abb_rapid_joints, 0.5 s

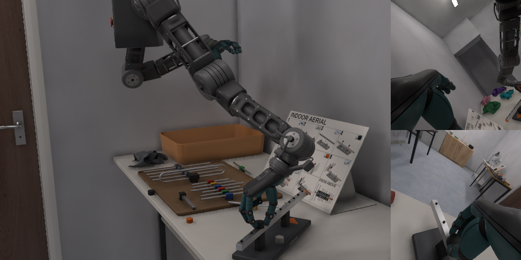R joints 31 17 74 42 -62 -88 124, 254 -669 95, -2 -2 -100, -100 -1 2, 17, tips 15 30 124, 24 62 125, 6 62 125, -10 43 56. L joints -19 26 7 135 96 -63 -58, 359 122 459, 25 -66 -71, -24 67 -70, 96, tips 15 12 123, 21 -106 124, 4 -106 125, -13 -107 122. Torso joints 617. Base. Camera -70 -1809 579, 14 97 -20, 99 -15 -4
T_ROB_R: MoveAbsJ [31.3,17.2,74.0,41.6,-61.6,-88.3,124.3], vmax, fine, tool0;
T_ROB_R: g_MoveTo 17.1;
T_ROB_R: Set_thumb [14.8,30.0,124.0];
T_ROB_R: Set_index [23.7,61.6,125.3];
T_ROB_R: Set_middle [6.1,62.4,125.0];
T_ROB_R: Set_ring [-10.2,43.0,55.7];
T_ROB_L: MoveAbsJ [-19.0,26.1,7.0,134.8,95.7,-62.6,-57.7], vmax, fine, tool0;
T_ROB_L: g_MoveTo 96.0;
T_ROB_L: Set_thumb [15.1,12.0,123.1];
T_ROB_L: Set_index [21.1,-105.7,124.2];
T_ROB_L: Set_middle [4.0,-106.2,125.3];
T_ROB_L: Set_ring [-12.5,-106.9,121.5];
Set_torso [616.9];
Set_base [0.0,0.0,0.0];

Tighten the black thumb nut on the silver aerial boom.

T_ROB_R: MoveAbsJ [27.3,11.1,70.6,52.6,-60.6,-84.3,110.5], vmax, fine, tool0;
T_ROB_R: g_MoveTo 33.4;
T_ROB_R: Set_thumb [14.5,20.9,124.2];
T_ROB_R: Set_index [23.6,71.9,125.4];
T_ROB_R: Set_middle [6.1,72.4,125.4];
T_ROB_R: Set_ring [-10.2,41.9,58.6];
Set_base [0.0,0.1,0.0];
